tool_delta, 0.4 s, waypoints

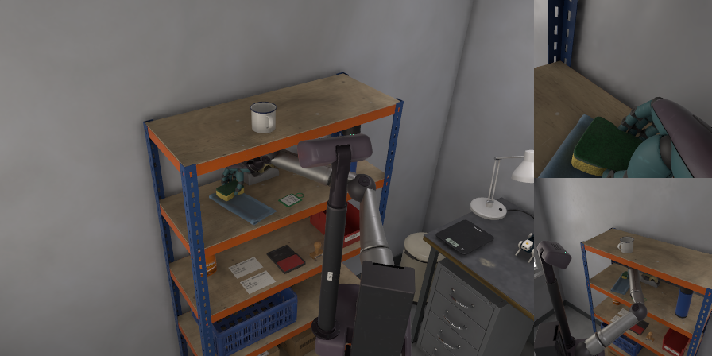R -148 1055 1544, -31 94 -13, -71 -14 69, 47, tips 16 12 124, 20 74 126, 3 74 125, -13 71 122, -28 70 109. Camera 1429, 0 55 84, 100 0 0

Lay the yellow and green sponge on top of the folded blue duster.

R499501503502500501485t499505500i500499500m501501500r501500500l500502500
